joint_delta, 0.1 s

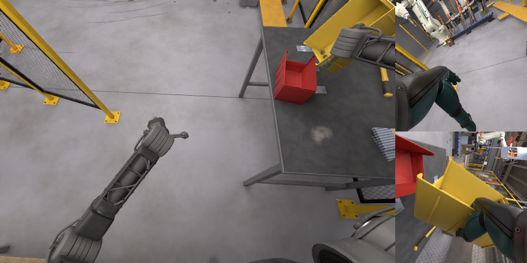R joints -35 107 10 85 31 -64 36, 479 -792 309, -34 -81 -47, 92 -39 2, 0, tips 14 37 124, 21 47 125, 5 50 124, -12 52 122. L joints 35 16 -58 100 7 -86 59, 523 2 102, 0 0 -100, -100 0 0, 96, tips 15 12 123, 21 -106 124, 4 -106 125, -13 -107 122. Torso joints 370. Base. Camera 215 -23 751, 38 -16 -91, -38 -92 0

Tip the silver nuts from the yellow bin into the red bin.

R519486490504488495497500t507543475i497476487m500494497r501490494 L500499500499500500500500 B500500503
